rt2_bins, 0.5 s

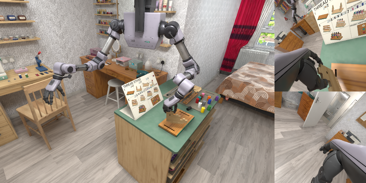R 592 -424 960, 0 0 -100, 100 0 0, 96, tips 15 -12 123, 26 105 124, 5 106 125, -16 106 122, -40 102 103. L 342 337 907, -2 15 -99, -30 94 15, 27, tips 15 -18 125, 23 -75 126, 5 -45 63, -12 -43 56, -28 -40 51. Base. Camera 1154 424 1510, -80 -33 -49, -39 92 2

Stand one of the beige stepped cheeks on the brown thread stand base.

0 128 128 128 128 128 128 0 128 128 128 128 128 128 128 128 128 128 128 128 128 128 128 118 106 124 116 117 57 224 128 126 127 127 131 128 128 128 128 128 128 128 128 128 128 128 128 128
